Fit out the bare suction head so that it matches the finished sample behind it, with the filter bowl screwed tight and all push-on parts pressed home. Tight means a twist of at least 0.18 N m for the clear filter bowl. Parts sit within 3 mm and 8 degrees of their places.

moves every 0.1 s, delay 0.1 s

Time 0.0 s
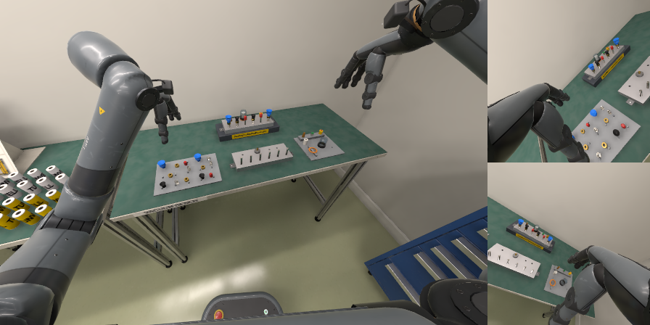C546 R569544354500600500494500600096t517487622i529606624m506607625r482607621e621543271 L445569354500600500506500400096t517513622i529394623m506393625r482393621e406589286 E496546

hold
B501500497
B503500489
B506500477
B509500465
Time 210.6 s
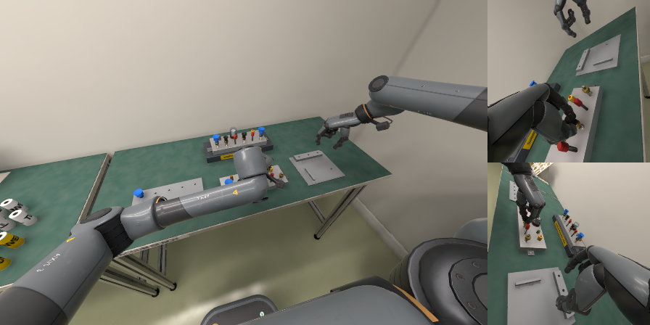C545 R581599378496600502412496548029t517515623i526577625m506544575r487540567e614530283 L516617350496599512456509410004t515469624i524442626m506455564r486457556e426589287 E486545

Lt500502500i500498500
L500498500t500505499i500495499m500500501r500501501
L499494500t501509500i501488499m500501505r500501505
L495481499t501514500i501484499m500502507
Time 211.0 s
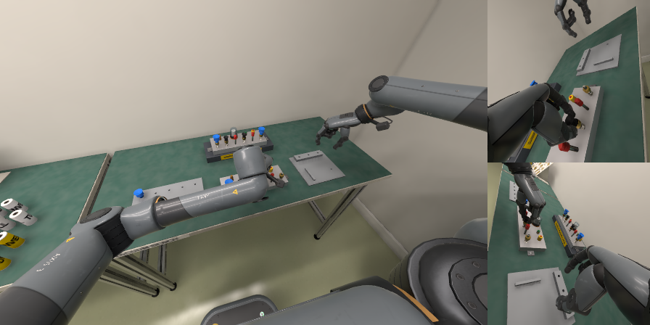C545 R581599377496600502412496548029t517515623i526577625m506544575r487540567e614530283 L516616350496599512456509410010t515473623i525437625m506455565r487458558e426589287 E486545

L487469498499500500500t501513500i501486500m500501508r500501505e490487504
L471471496t501507500m500500506r500501505e477488498
L455481495499501499500m500499504r500501505
L445493495498501499500
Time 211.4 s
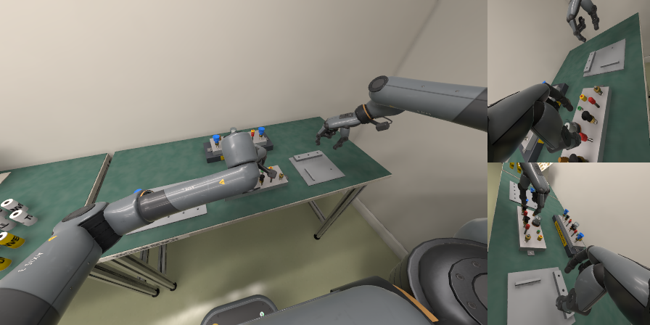C545 R581600377496600502412496548029t517515623i526577625m506544575r487540567e614530283 L505606349496599511456508411028t516484623i526424625m506456573r487460564e416585285 E486545

L442502495r500500502
L442506495498500499500m500500501r500500501
L443506495498500499500
L444506494
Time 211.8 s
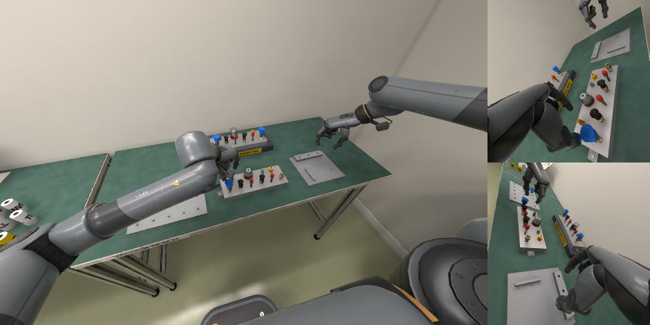C545 R581600377496600502412496548029t517515623i526577625m506544575r487540567e614530283 L480607346498600509456507411028t517484624i526423625m506456575r487460566e398587271 E486545

L445507494498501500500e465491464
L445508494498501499500e468488463
L443507495
L444508495499500499500
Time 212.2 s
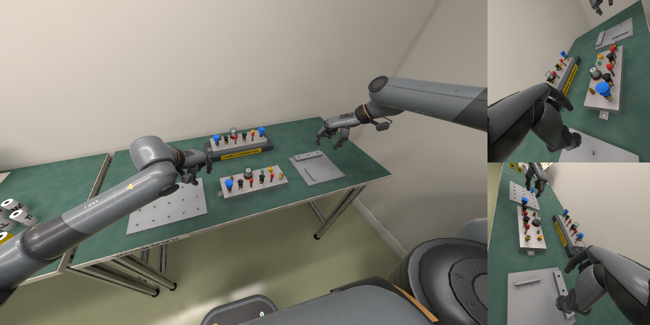C545 R581600377496600502412496548029t517515623i526577625m506544575r487540567e614530283 L456610344499600507455506411028t517484624i526423625m506456575r487460566e384582255 E486545

L443508495498501499500
L444508495
L445508496498500500500
L445508496
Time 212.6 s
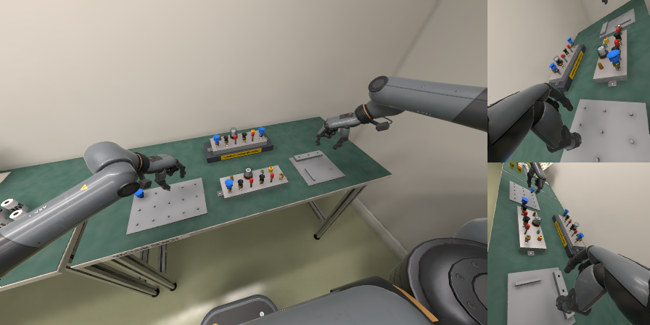C545 R581599378496600502412496548029t517515623i526577625m506544575r487540567e614530283 L432614342501600505454504411028t517484624i526423625m506456575r487460566e377575240 E486545

L445508495499501499500
L445509494499501499500
L448509495499500499500
L459511496
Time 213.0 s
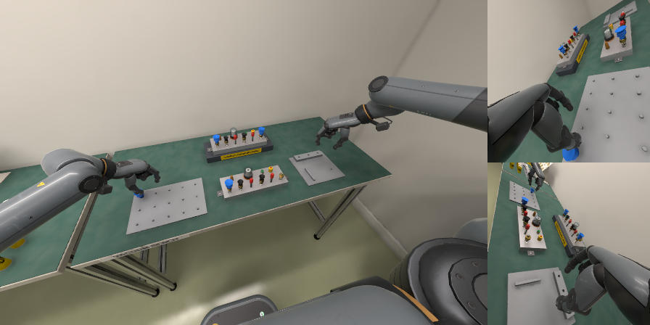C545 R581599378496600502412496548029t517515623i526577625m506544575r487540567e614530283 L409617339502600503453504412028t517484624i526423625m506456575r487460566e373569230 E486545

L471512498499500500500
L485509499
hold
hold
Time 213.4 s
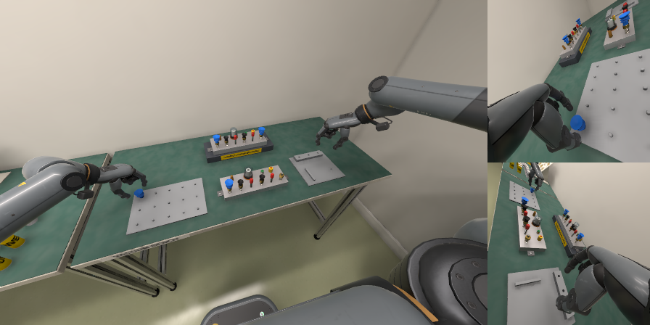C545 R581600377496600502412496548029t517515623i526577625m506544575r487540567e614530283 L401621339502600503453503412028t517484624i526423625m506456575r487460566e373568229 E486545

hold
hold
L501506500t500497500i500502500
L501511501t500495500i499505500
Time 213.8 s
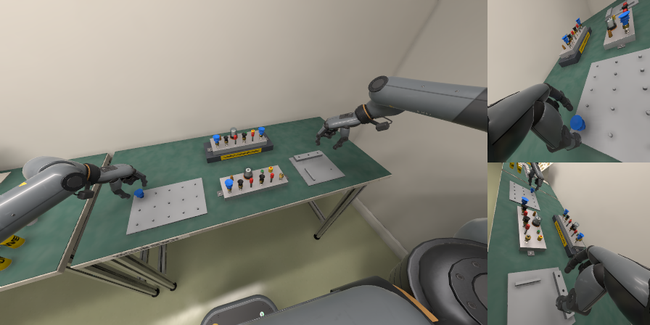C545 R581599378496600502412496548029t517515623i526577625m506544575r487540567e614530283 L401622339502600503453503412028t517484624i526424625m506456575r487460566e373569229 E486545

L501511501t500495500
L501508500t500495500i499505500
L500505500t500496500i499505500
L500502500t500496500i500505500
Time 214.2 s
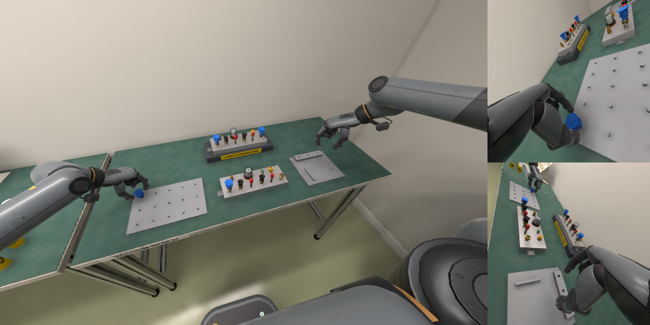C545 R581600378496600502412496548029t517515623i526577625m506544575r487540567e614530283 L402625339502600502453503412019t517478624i526430625m506456575r487460566e374571229 E486545

Lt500496500i500505500
Lt500496500i500505500
Lt500496500i500505500
L500499500t500499500i500501500
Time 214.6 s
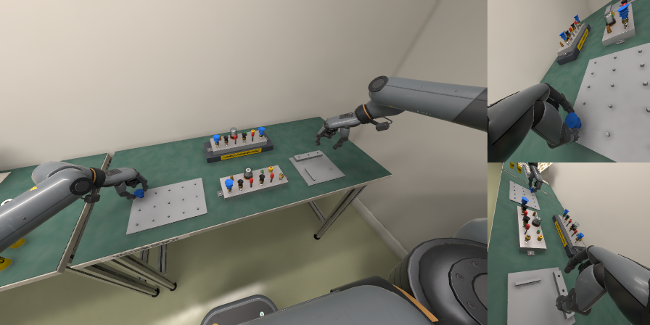C545 R581600378496600502412496548029t517515623i526577625m506544575r487540567e614530283 L402626339502600503453503412013t517475624i525435625m506456575r487460566e374571229 E486545

L500494500t501496499i500504499m500500499r500500499
L502489500t501492498i499507497m500500497r500500497
L516487501
L533488503t501491498i499508498m500500497r500500497
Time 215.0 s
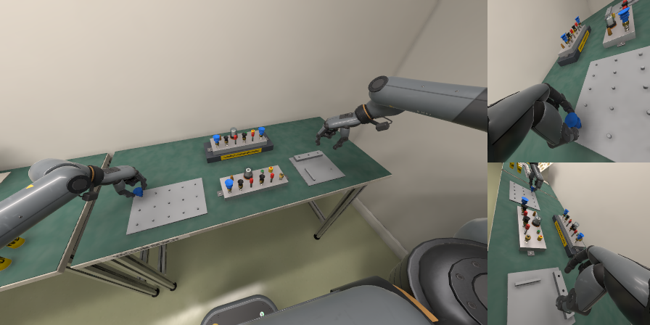C545 R581599378496600502412496548029t517515623i526577625m506544575r487540567e614530283 L404622339502600503453503412012t516474623i525436624m506456573r487460564e374570230 E486545

L545489506m500500497r500500497
L550490508m500500497
L552492507m500500497r500500497
L553492505
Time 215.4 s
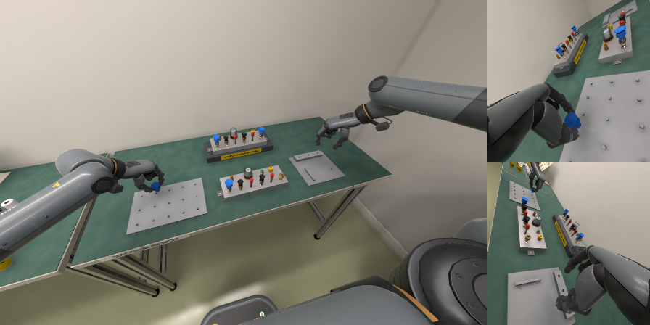C545 R581600377496600502412496548029t517515623i526577625m506544575r487540567e614530283 L425618342502600502453503412011t516473623i525435625m506456569r487460561e376575238 E486545

L554492505t502493499m500500497r500500497
L554491507e514512532
L554491507
L552491506m500500497r500499498
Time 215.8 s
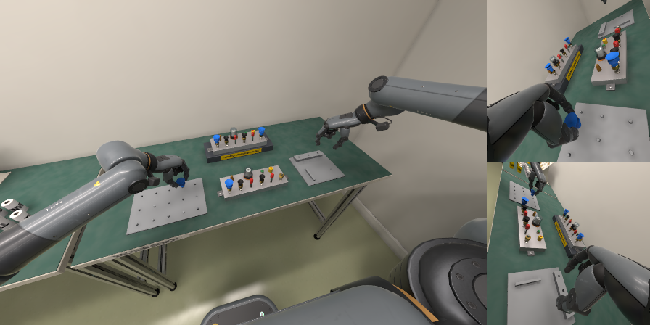C545 R581600378496600502412496548029t517515623i526577625m506544575r487540567e614530283 L448614345502600502453503412011t516474624i525436625m506456566r487460558e382581251 E486545

L552492505
L552491505
L552491505m500499499r500498499
L553490506
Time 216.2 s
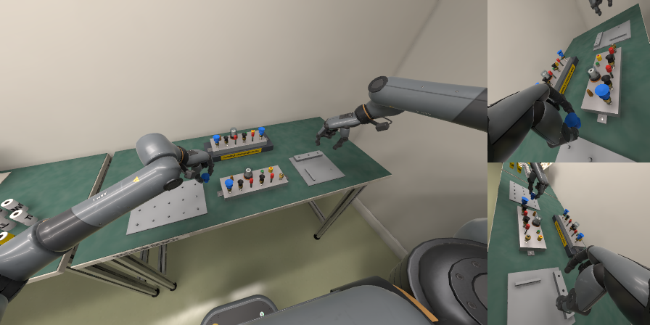C545 R581600378496600502412496548029t517515623i526577625m506544575r487540567e614530283 L470611347502600502453503412012t516474624i525436625m506456564r487458557e392585266 E486545

L553490507
L552491507
L552491507
L553490507
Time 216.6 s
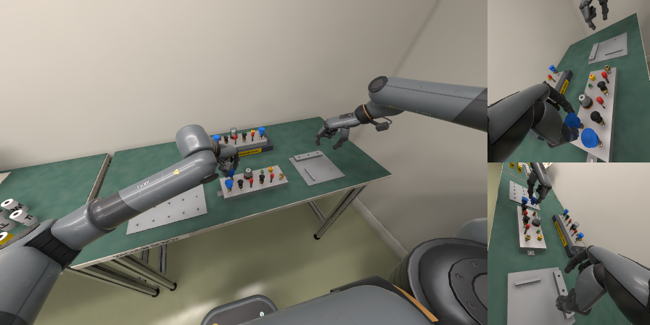C545 R581600377496600502412496548029t517515623i526577625m506544575r487540567e614530283 L493607350502600502453503412012t516474624i525436625m506455563r486457556e407585280 E486545

L554490506e539491528
L553491505
L553492505
L552495505
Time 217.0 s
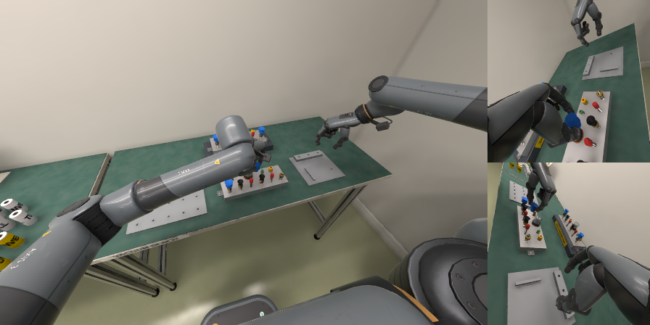C545 R581599377496600502412496548029t517515623i526577625m506544575r487540567e614530283 L516603353502600502453503412012t516474624i525436625m506455563r486457556e426581291 E486545

L546504505
L539513505
L527517505
L516517503
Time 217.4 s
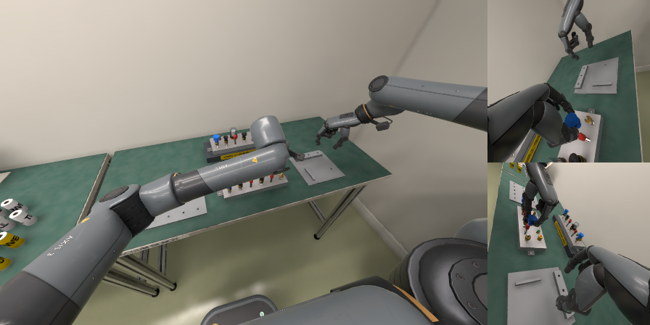C545 R581599377496600502412496548029t517515623i526577625m506544575r487540567e614530283 L533607355501600502453502412012t516474624i525436625m506455563r486457556e440579294 E486545

L507510501
hold
hold
hold
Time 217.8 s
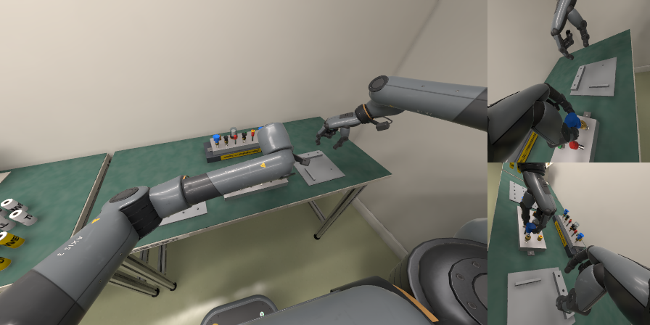C545 R581599378496600502412496548029t517515623i526577625m506544575r487540567e614530283 L535609355502600503453503412012t516474624i525436625m506455563r486457556e442580294 E486545

hold
L500500501
L501501502
L502503502
L503504502
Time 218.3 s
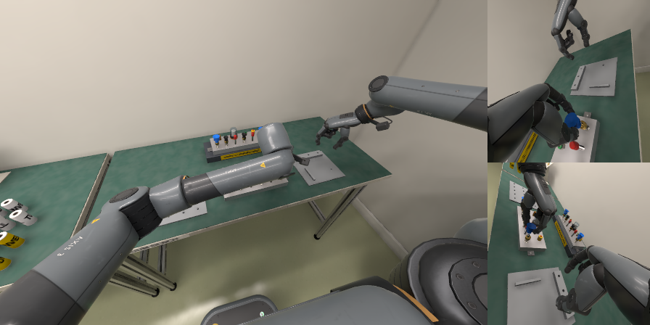C545 R581599378496600502412496548029t517515623i526577625m506544575r487540567e614530283 L535610356502600503453503412012t516474624i525436625m506455563r486457556e442580294 E486545

L503504502
L501504502
L500505501
hold
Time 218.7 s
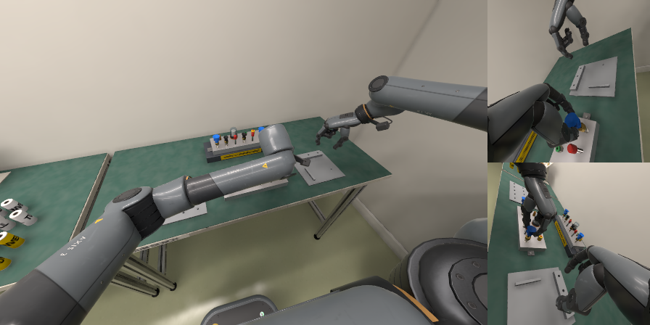C545 R581599378496600502412496548029t517515623i526577625m506544575r487540567e614530283 L536612357502600503453503412012t516474624i525436625m506455563r486457556e443581294 E486545

hold
hold
L500501500t502488497i499511496r500500501
L500503500t503481495i499517494m500500501
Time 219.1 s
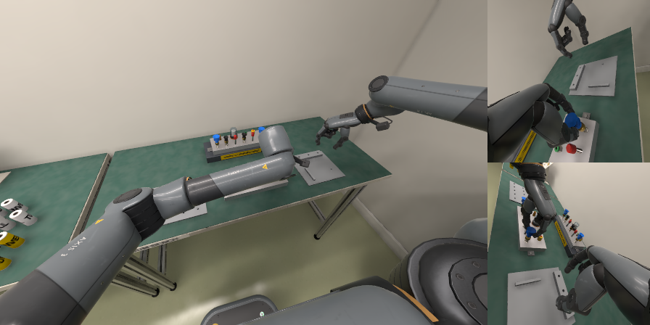C545 R581599378496600502412496548029t517515623i526577625m506544575r487540567e614530283 L536612357502600503453503412012t516474624i525436625m506455563r486457556e443581294 E486545

L500505500t503480494i498519493
L500506500
L500506500t504480494m500500499
L499507500
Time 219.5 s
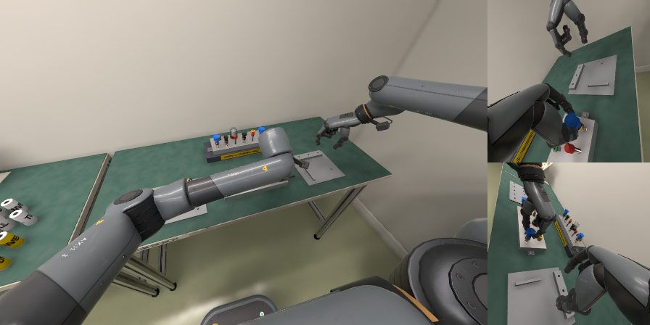C545 R581599378496600502412496548029t517515623i526577625m506544575r487540567e614530283 L536614357502600503453503412011t515473623i525437624m506455564r486457557e443582293 E486545

L499509501r500500499
L500509501
L500500501
L500499501
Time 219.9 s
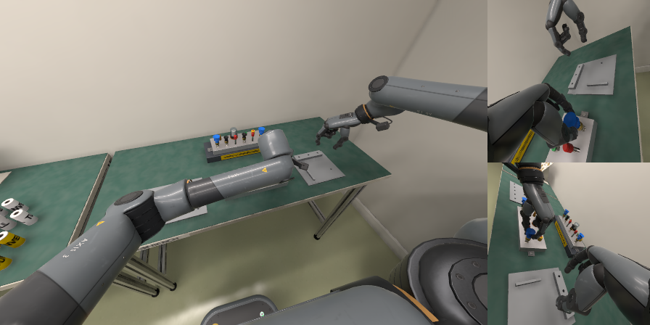C545 R581599378496600502412496548029t517515623i526577625m506544575r487540567e614530284 L536614357502600503453504412010t515472623i525437624m506455563r486457556e444582294 E486545

hold
hold
hold
hold
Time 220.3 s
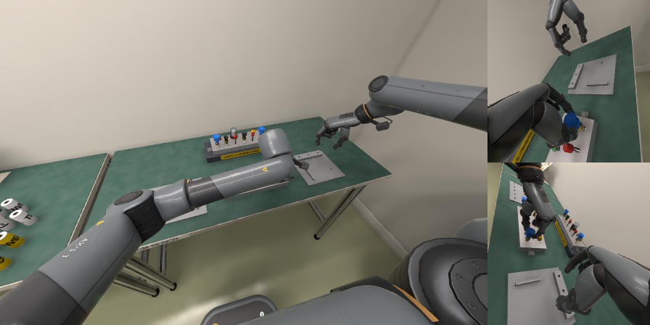C545 R581599378496600502412496548029t517515623i526577625m506544575r487540567e614530283 L536614357502600503453503412010t515473623i525438624m506455563r486457556e443582293 E486545

L499500501500498500500t503487497i499511496
L499500501500496500500t501497499i500503499
Lt500501500i500499500
Lt500501500i500499500
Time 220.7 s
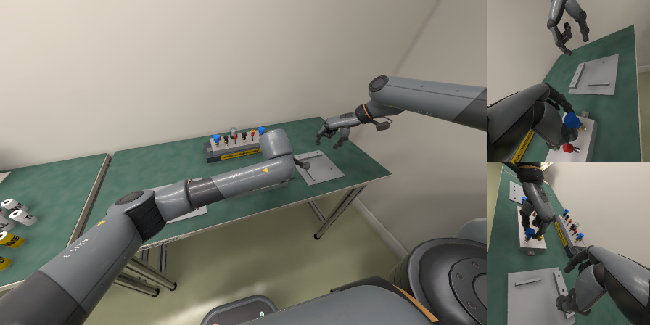C545 R581599378496600502412496548029t517515623i526577625m506544575r487540567e614530283 L536614357502600503456503410012t515474623i525437624m506455563r486457556e444582293 E486545

Lt500501500i500498500
L500500500t500502500i500498500
L500498500t501506500i501492500m500501503r500501503
L500494499t502508500i501491500m500501507r500501505
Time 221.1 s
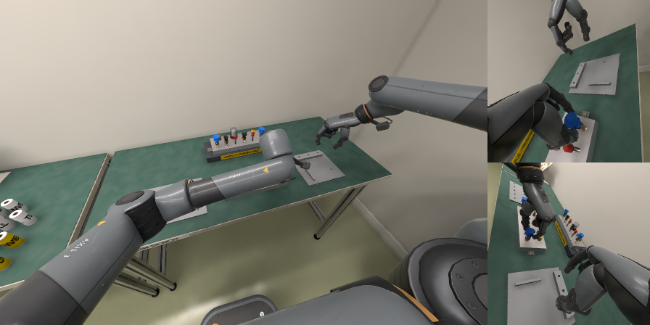C545 R581599377496600502412496548029t517515623i526577625m506544575r487540567e614530283 L536614357502600503456503410016t515477623i525434625m506455564r486457556e444582293 E486545

L495483498t502505500m500502507r500501505
L487472495m500501507r500501505
L473471491i500498500m500500505r500501505e474494501
L460478488500501500500m500499504r500501505e460494498
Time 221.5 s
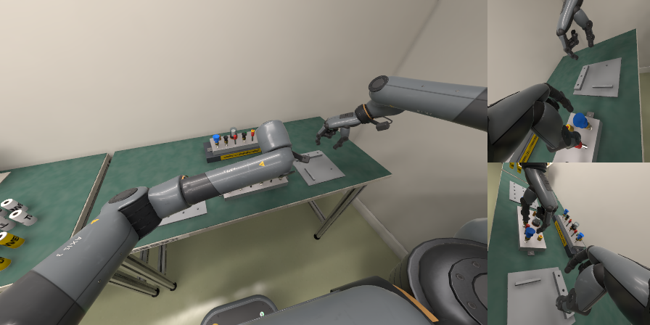C545 R581599377496600502412496548029t517515623i526577625m506544575r487540567e614530283 L530604355502600503456504410024t517482623i526426625m506457572r487459563e438580294 E486545

L453486486e455499492
L452493484499501500500r500501502e457505487
L452496484e458507483
L453496483e459506480
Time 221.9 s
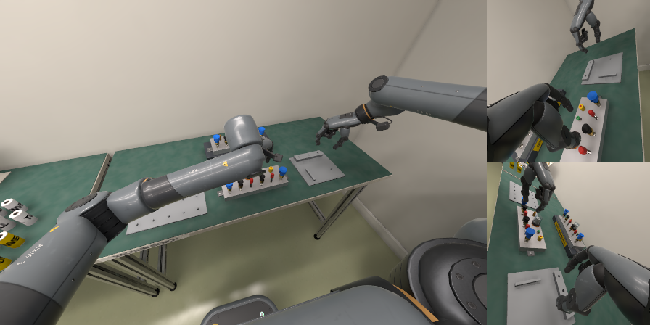C545 R581599377496600502412496548029t517515623i526577625m506544575r487540567e614530283 L511600348503600503455504411025t517482623i526425625m506456574r487460567e419581289 E486545

L453495482499501500500e460504477
L452495481
L451495482499501501500
L452496483499501501500
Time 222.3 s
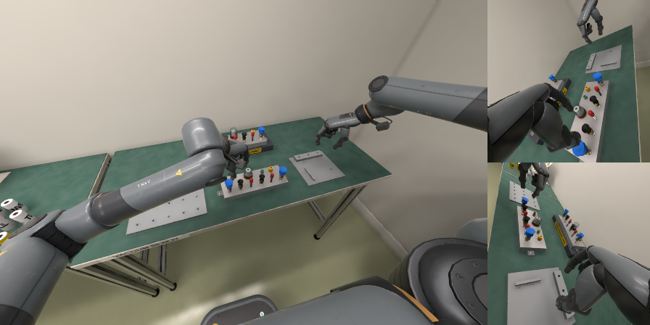C545 R581599378496600502412496548029t517515623i526577625m506544575r487540567e614530283 L490598341503600503454504411025t517482623i526425625m506456574r487460567e402583277 E486545

L452496483
L453496484500501500500
L459496486
L468497490
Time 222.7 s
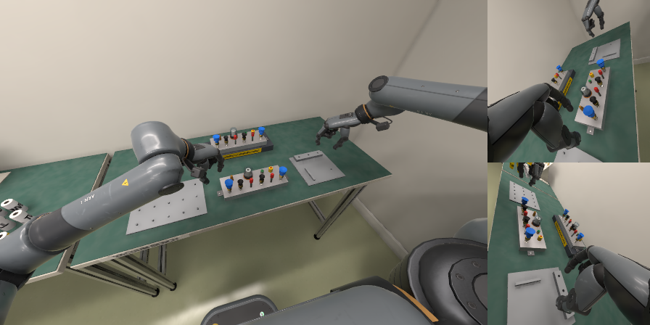C545 R581599378496600502412496548029t517515623i526577625m506544575r487540567e614530283 L471596334503600504453505412025t517482623i526425625m506456574r487460567e388582262 E486545

L482499495
L494500498
hold
hold
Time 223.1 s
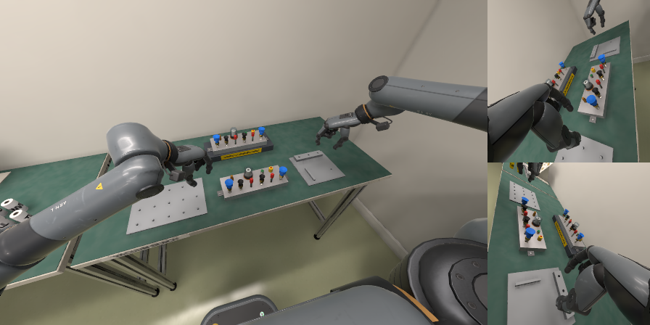C545 R581599377496600502412496548029t517515623i526577625m506544575r487540567e614530283 L466595332503600503453504412025t517482623i526425625m506456574r487460567e385581258 E486545

hold
hold
hold
hold
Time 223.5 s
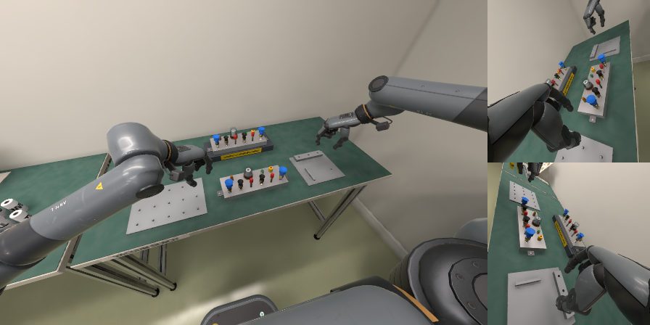C545 R581599378496600502412496548029t517515623i526577625m506544575r487540567e614530283 L466596332503600503453504412025t517482623i526425625m506456574r487460567e386581258 E486545

hold
hold
hold
hold
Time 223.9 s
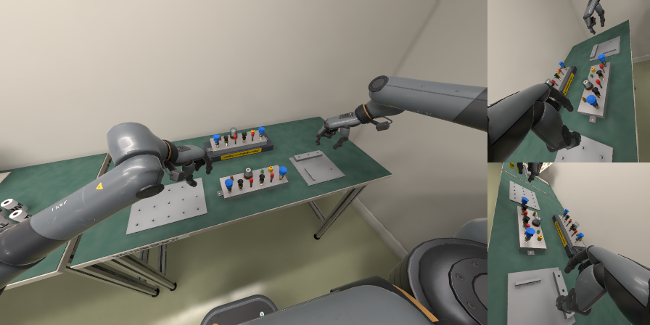C545 R581599378496600502412496548029t517515623i526577625m506544575r487540567e614530283 L466596333503600503453504412025t517482623i526425625m506456574r487460567e386581258 E486545

hold
hold
hold
hold
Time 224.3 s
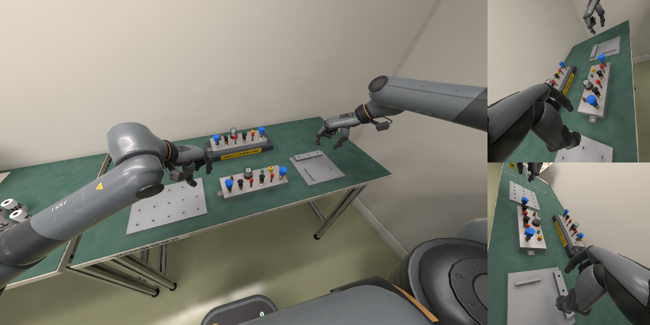C545 R581599378496600502412496548029t517515623i526577625m506544575r487540567e614530283 L466596333503600503453504412025t517482623i526425625m506456574r487460567e386581258 E486545

done
